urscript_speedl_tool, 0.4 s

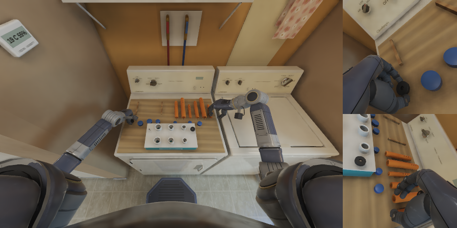R 265 571 388, 1 100 0, -82 1 57, 28, tips 14 25 124, 23 68 125, 7 69 126, -10 40 66, -22 39 59. L -276 677 415, 0 100 0, 0 0 -100, 14, tips 15 -27 124, 15 -67 125, 6 -44 73, -10 -40 65, -21 -40 59. Base. Head 0 55. Camera 1627, 0 82 57, 100 0 0

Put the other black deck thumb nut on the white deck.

speedl(in_tool([0.000, 0.000, 0.000, 0.00, 0.00, 0.00]), a=5) # right
rq_move(179) # right
set_thumb([0.000, 0.000, 0.000]) # right
set_index([0.000, 0.000, 0.000]) # right
set_middle([0.000, 0.000, 0.000]) # right
set_ring([0.000, 0.000, 0.000]) # right
set_little([0.000, 0.000, 0.000]) # right
speedl(in_tool([0.174, 0.108, -0.176, 0.00, 0.00, 0.00]), a=5) # left
rq_move(255) # left
set_thumb([0.000, -0.008, -0.001]) # left
set_index([0.001, 0.009, -0.002]) # left
set_middle([0.000, 0.000, -0.009]) # left
set_ring([0.000, 0.001, -0.009]) # left
set_little([0.002, 0.000, -0.006]) # left
set_base([0.000, 0.000, 0.000])
set_head([0.00, 0.00])
